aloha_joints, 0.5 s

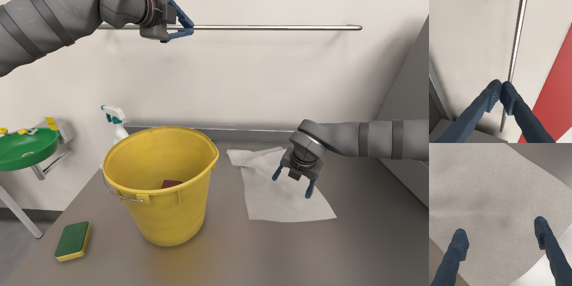R joints 109 39 -120 103 -123 78 -101, 610 -226 82, 35 -10 -93, -54 -83 -11, 100. L joints 115 38 -85 87 -129 54 119, 750 120 530, 90 -37 -24, 22 -9 97, 0. Head 3 33. Camera 109 5 567, 83 5 -55, 6 -100 0
[1.999, 0.663, -1.489, 1.522, -2.257, 0.935, 2.072, 0.00, 1.907, 0.684, -2.089, 1.795, -2.151, 1.360, -1.771, 0.81, 0.059, 0.580]

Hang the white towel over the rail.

[1.998, 0.663, -1.488, 1.522, -2.256, 0.934, 2.071, 0.00, 1.871, 0.575, -2.019, 1.486, -1.951, 1.511, -1.709, 0.81, 0.059, 0.580]
